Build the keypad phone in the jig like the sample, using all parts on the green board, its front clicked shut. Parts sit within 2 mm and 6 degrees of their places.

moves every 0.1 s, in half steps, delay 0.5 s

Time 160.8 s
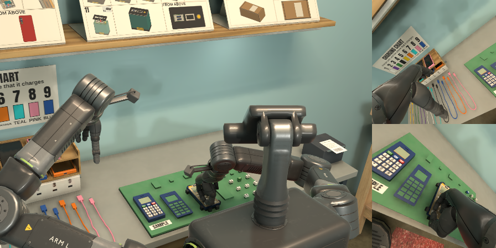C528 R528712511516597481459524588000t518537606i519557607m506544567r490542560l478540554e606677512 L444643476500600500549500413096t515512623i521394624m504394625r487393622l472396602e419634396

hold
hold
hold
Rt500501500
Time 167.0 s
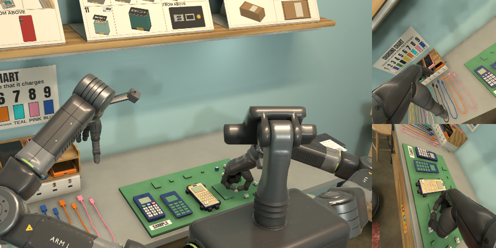C528 R550707523512599499406511533000t518536606i519557607m507544567r490541560l479541555e644668498 L444643476500600500549500413096t515512623i521394624m504394625r487393622l472396602e419635397

R482516488501526496500
R495508495
hold
hold
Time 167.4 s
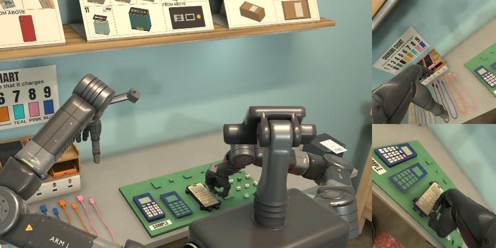C528 R535708516516598492443515581000t518536606i519557607m507544567r490541560l479541555e621674509 L444643476500600500549500413096t515512623i521394624m504394625r487393622l472396602e419635397

R502498498
hold
hold
R502502498500498502500
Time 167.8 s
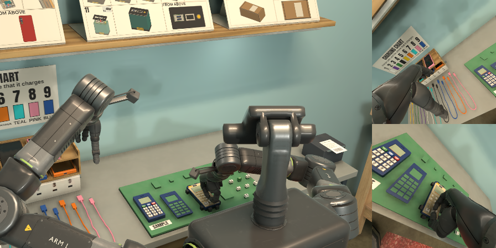C528 R531711514517598491457516589000t518536606i519557607m507544567r490541560l479541555e610677511 L444643475500600500549500413096t515512623i521394624m504394625r487393622l472396602e419635396

R501506496499494504500
R502508498
R502504498
R500502498
hold
R500500498500500502500
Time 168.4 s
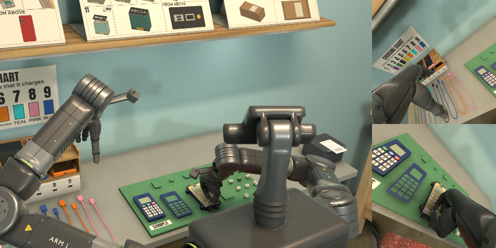C528 R531711514517598491457516589000t518536606i519557607m507544567r490541560l479541555e610677511 L444643475500600500549500413096t515512623i521394624m504394625r487393622l472396602e419635396

R500498498499500504500
hold
Rt500502500i500499500
hold
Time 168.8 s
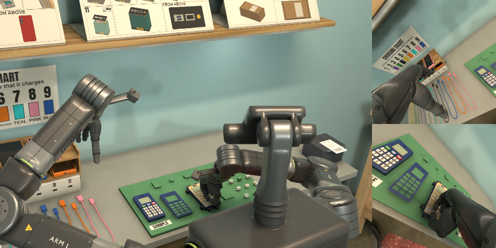C528 R531712514516598491455516588000t518536606i519557607m507544567r490541560l479541555e611677511 L444643476500600500549500413096t515512623i521394624m504394625r487393622l472396602e419635396

hold
Rt500502499i500498499
Rt500501500i500499500
Rt500499500i500502500m500500503r500499502l500499502
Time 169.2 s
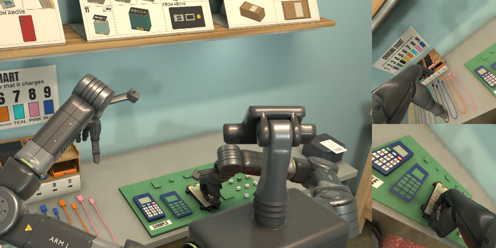C528 R531712513514599490454515588000t518537605i519556607m507544567r490542560l479541555e612678510 L444643476500600500549500413096t515512623i521394624m504394625r487393622l472396602e419635396

Rt500497501i500504501m500500504r500499503
Rm500500505r500499504l500499503
Ri499502501m499500504r500500502
Rt499498500r500500502l500500502
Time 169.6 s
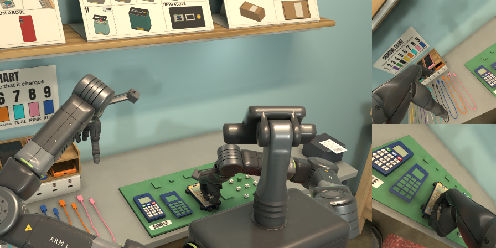C528 R531712513514599490454515588000t518538606i519555607m507544567r490541560l479541555e612678510 L444643476500600500549500413096t515512623i521394624m504394625r487393622l472396602e419635396

R500498500r500500502
R499498504m500500501
R499496504l501500501
R498496502m500500501
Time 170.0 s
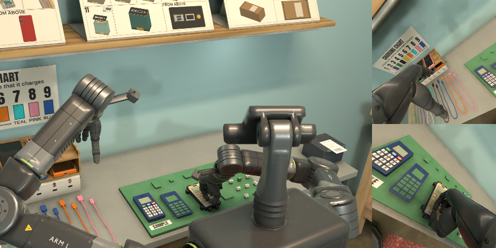C528 R531712513514599490454515588000t518537606i519558608m507544571r490540563l479540557e612678510 L444643476500600500549500413096t515512623i521394624m504394625r487393622l472396602e419635396

R500492500
R500482498
R507474507
R518470524502502502500
